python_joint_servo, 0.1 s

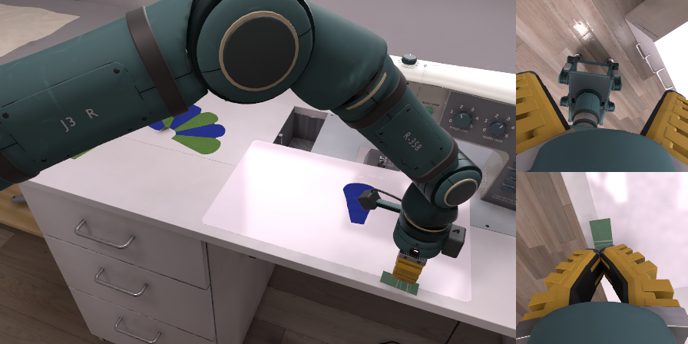R joints 100 45 3 70 1 45 -139, -26 -782 46, 0 0 -100, 64 -77 0, 0. L joints -31 38 -7 88 -15 63 33, 551 -15 312, 0 0 -100, 0 -100 0, 87. Torso joints 101. Camera -294 -395 587, 69 -32 -65, -41 -91 1
right.servo_j([1.739, 0.793, 0.045, 1.224, 0.025, 0.778, -2.423])
right.gripper.move(0.000)
left.servo_j([-0.540, 0.669, -0.122, 1.541, -0.270, 1.103, 0.581])
left.gripper.move(0.087)
torso.move(0.101)

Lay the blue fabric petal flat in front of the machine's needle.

right.servo_j([1.738, 0.794, 0.044, 1.226, 0.025, 0.776, -2.421])
